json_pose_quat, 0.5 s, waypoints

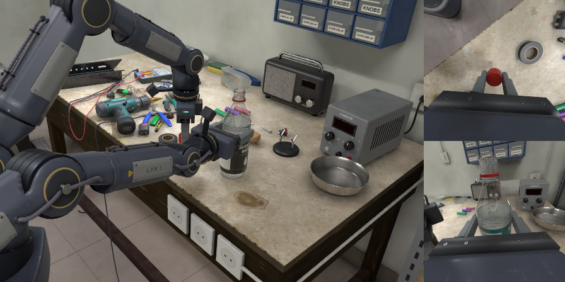R 518 521 138, 54 84 -7, 84 -54 0, 71. L 381 581 68, 0 0 -100, -13 99 0, 33. Camera 486 -380 606, -3 87 -49, 100 6 4
{"right": {"position": [0.518, 0.521, 0.138], "rotation": [0.328, -0.642, -0.352, -0.597], "gripper": 0.071}, "left": {"position": [0.381, 0.581, 0.068], "rotation": [0.001, 0.063, -0.998, 0.001], "gripper": 0.033}}

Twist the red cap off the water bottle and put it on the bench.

{"right": {"position": [0.518, 0.520, 0.137], "rotation": [0.327, -0.642, -0.352, -0.597], "gripper": 0.066}, "left": {"position": [0.381, 0.582, 0.016], "rotation": [0.000, 0.063, -0.998, 0.000], "gripper": 0.000}}
